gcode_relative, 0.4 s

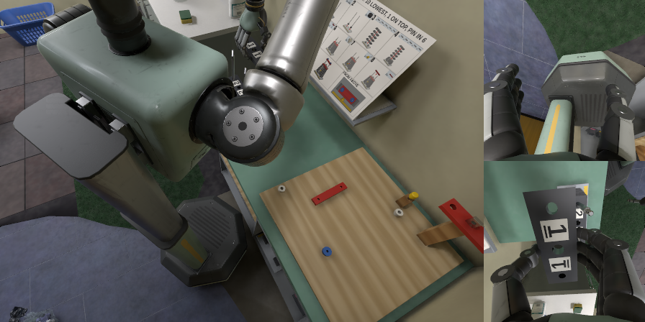R 528 41 1177, 0 0 -100, -86 50 0, 49, tips 0 -43 144, 23 24 147, 0 23 147, -23 24 147. L -23 363 470, -17 -12 -98, 96 -25 -13, 126, tips 0 76 145, 23 -74 147, 0 -74 147, -23 -74 147. Base. Camera -147 -371 1701, 43 28 -86, 57 -82 2

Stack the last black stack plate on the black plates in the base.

T1 G91 G1 X-0.2 Y12.0 Z2.2 A0.0 B0.0 C0.0 S33.9
